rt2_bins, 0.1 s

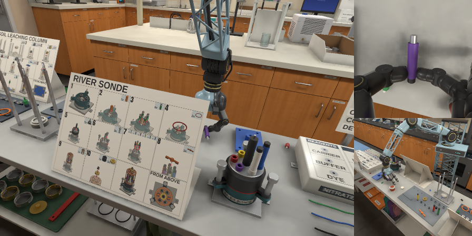R 689 -480 26, 0 0 -100, -9 100 0, 11, tips 0 -20 158, 30 109 170, 0 14 160, -30 102 173. Base. Camera 3 -413 480, 86 6 -51, 11 -99 6

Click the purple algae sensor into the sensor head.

0 127 129 133 128 128 123 255 128 128 128 128 128 128 128 128 128 128 128 128 128 128 128
